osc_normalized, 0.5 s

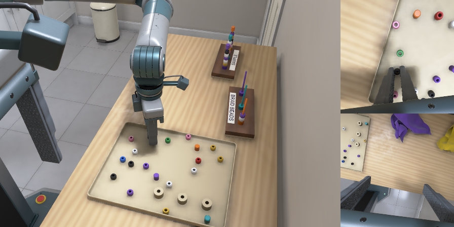R 479 -312 369, 0 0 -100, 0 -100 0, 128. L 510 121 18, 0 0 -100, 39 -92 0, 14. Base. Camera 669 -450 655, -13 72 -68, 98 18 0

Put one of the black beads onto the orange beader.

[0.002, -0.001, -0.001, 0.000, 0.000, 0.000, -1.00, 0.207, 0.085, 0.309, 0.000, 0.000, 0.000, 1.00, 0.000, 0.000, 0.000]
